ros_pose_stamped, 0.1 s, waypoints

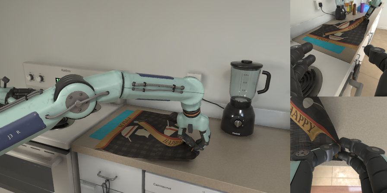R 687 -745 99, 41 -6 -91, -1 -100 6, 0, tips 0 -9 175, 15 9 177, -15 9 177. L 599 -31 202, 51 -82 -27, -85 -52 0, 110, tips 0 67 177, 15 -65 178, -15 -65 178. Camera -138 -862 569, 88 35 -32, 38 -93 1
right_pose: {position: {x: 0.6873, y: -0.7453, z: 0.0995}, orientation: {x: 0.977, y: 0.004, z: 0.210, w: 0.031}}
right_gripper: {position: 0.0000}
right_thumb: {thumb_x: 0.0000, thumb_y: -0.0093, thumb_z: 0.1746}
right_index: {index_x: 0.0152, index_y: 0.0095, index_z: 0.1771}
right_middle: {middle_x: -0.0152, middle_y: 0.0086, middle_z: 0.1772}
left_pose: {position: {x: 0.5990, y: -0.0314, z: 0.2016}, orientation: {x: 0.694, y: -0.389, z: 0.529, w: 0.294}}
left_gripper: {position: 0.1099}
left_thumb: {thumb_x: 0.0000, thumb_y: 0.0671, thumb_z: 0.1766}
left_index: {index_x: 0.0152, index_y: -0.0653, index_z: 0.1779}
left_middle: {middle_x: -0.0152, middle_y: -0.0653, middle_z: 0.1782}

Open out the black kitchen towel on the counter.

right_pose: {position: {x: 0.6731, y: -0.7729, z: 0.0482}, orientation: {x: 0.977, y: 0.002, z: 0.211, w: 0.033}}
right_thumb: {thumb_x: 0.0000, thumb_y: -0.0030, thumb_z: 0.1719}
right_index: {index_x: 0.0152, index_y: 0.0031, index_z: 0.1747}
right_middle: {middle_x: -0.0152, middle_y: 0.0022, middle_z: 0.1748}
left_pose: {position: {x: 0.5990, y: -0.0317, z: 0.2019}, orientation: {x: 0.697, y: -0.389, z: 0.525, w: 0.295}}
left_gripper: {position: 0.1103}
left_thumb: {thumb_x: 0.0000, thumb_y: 0.0674, thumb_z: 0.1765}
left_index: {index_x: 0.0152, index_y: -0.0657, index_z: 0.1779}
left_middle: {middle_x: -0.0152, middle_y: -0.0657, middle_z: 0.1782}
